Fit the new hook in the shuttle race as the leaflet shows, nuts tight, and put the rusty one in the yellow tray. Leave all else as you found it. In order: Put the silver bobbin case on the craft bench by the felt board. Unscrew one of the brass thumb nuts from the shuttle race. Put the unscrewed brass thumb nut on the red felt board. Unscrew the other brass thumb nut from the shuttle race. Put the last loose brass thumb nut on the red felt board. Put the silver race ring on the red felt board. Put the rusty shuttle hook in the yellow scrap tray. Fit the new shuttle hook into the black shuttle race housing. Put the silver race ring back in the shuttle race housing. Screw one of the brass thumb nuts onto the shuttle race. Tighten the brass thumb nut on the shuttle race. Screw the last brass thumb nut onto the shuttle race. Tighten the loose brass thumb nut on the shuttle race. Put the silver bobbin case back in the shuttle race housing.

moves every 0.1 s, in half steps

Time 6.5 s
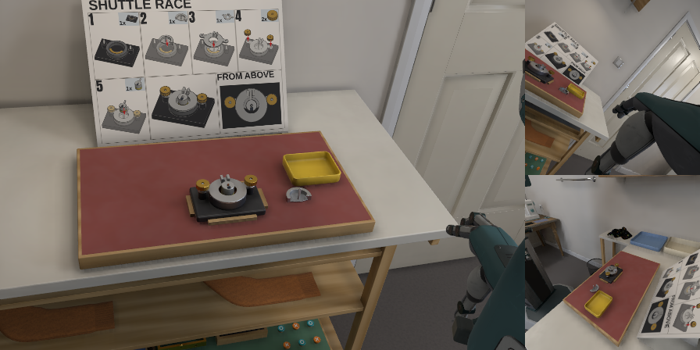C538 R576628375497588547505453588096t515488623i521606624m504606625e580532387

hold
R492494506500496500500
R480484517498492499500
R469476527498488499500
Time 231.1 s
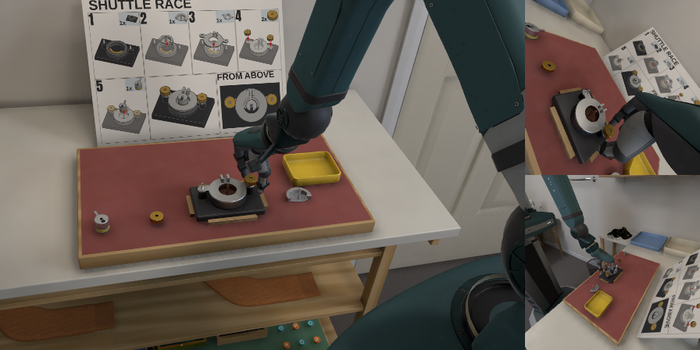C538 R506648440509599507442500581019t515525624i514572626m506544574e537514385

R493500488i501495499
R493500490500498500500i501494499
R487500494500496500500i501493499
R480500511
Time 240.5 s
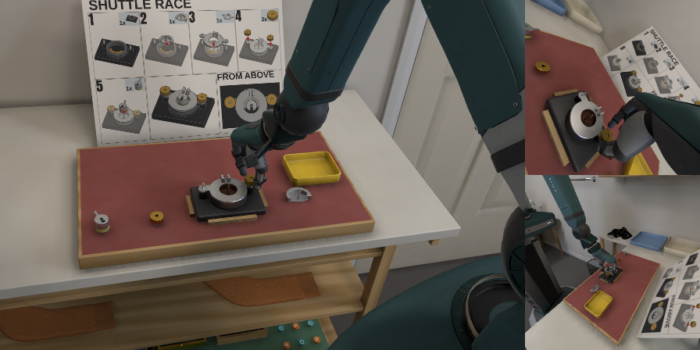C538 R505648443509599507442499582017t515524624i515568626m506544574e537515385

R507500492497508503500t500478500i500522500
R507500490496508505500t500474500i500526500
R505500489496510505500i500518499
R506502487496510505500
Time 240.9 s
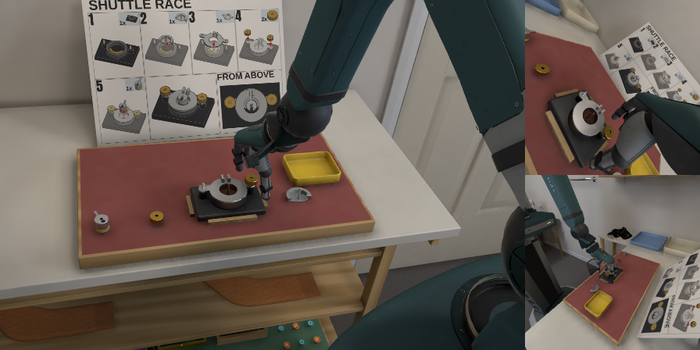C538 R506648441506600504447500585054t515500625i515594626m506544574e537514385

R508502488496510505500
R508500488496510505500
R505500489496508505500
R505500489498508506500
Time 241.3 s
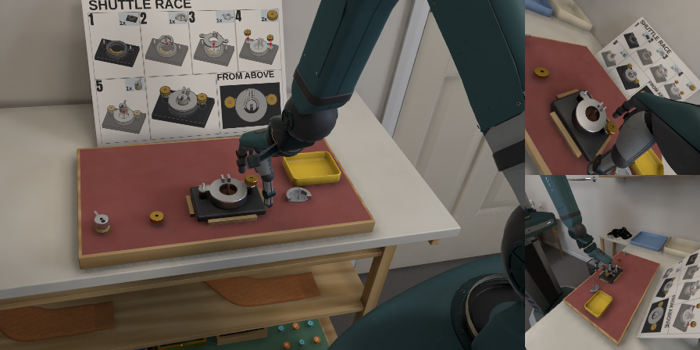C538 R508648438503600501453500588058t515497624i515596625m506544574e538514384

R505500491498508506500
R504500493497506503500
hold
hold
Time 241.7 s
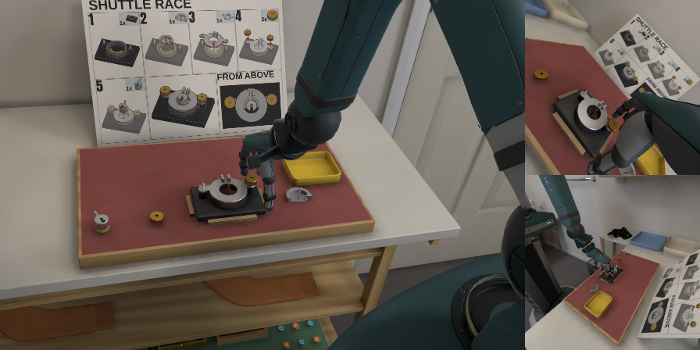C538 R508648437500600500456500590058t515497624i515596625m506544574e538513384

hold
R504500495
R505500489
R503500488
R498500491
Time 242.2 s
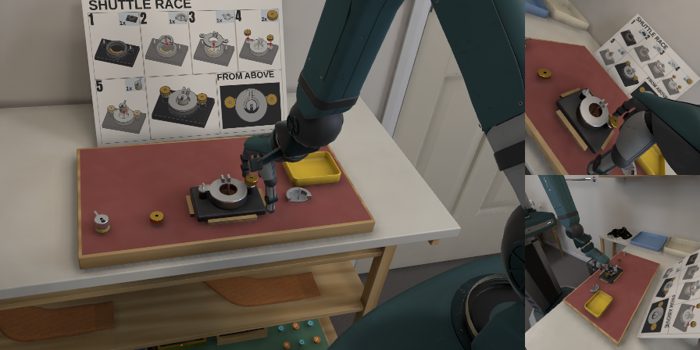C538 R509648435500600500456500590058t515497624i515596625m506544574e538513384

R496500491500498500500
R495500490
R495500490500498500500
R496500491i500498501
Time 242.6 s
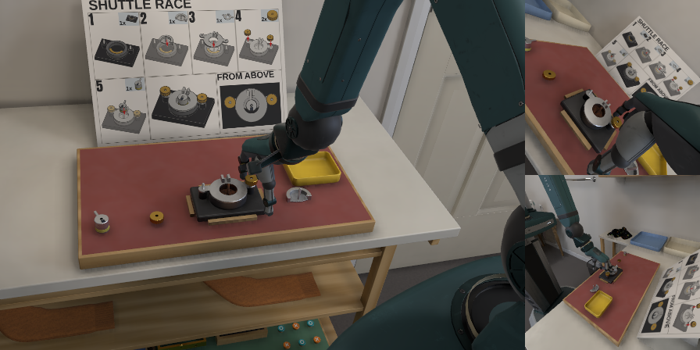C538 R508648434500600500455500589059t515497624i515598625m506544574e538513383

R499500489
R501498490500498500500i500497501
R503500490i500496501
R503500490i499496501
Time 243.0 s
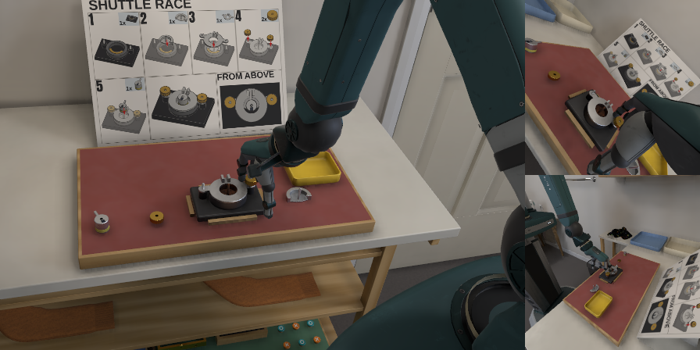C538 R508648432500600500454500589059t515497624i516598625m506544574e537512383

R505500489i499495501
R507500490
R509500490i499494501
R510500493500502500500i499494501
